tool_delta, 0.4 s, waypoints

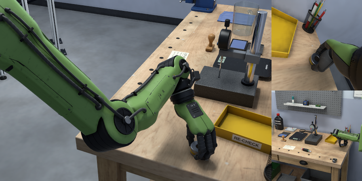R 170 587 660, 2 100 -4, 53 -5 -84, 40, tips 16 19 124, 21 76 125, 3 73 125, -12 68 122. Camera 605, 0 52 85, 100 0 0

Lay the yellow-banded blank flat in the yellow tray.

R507503454495502476485t502523494i499484497m501492498r500500500
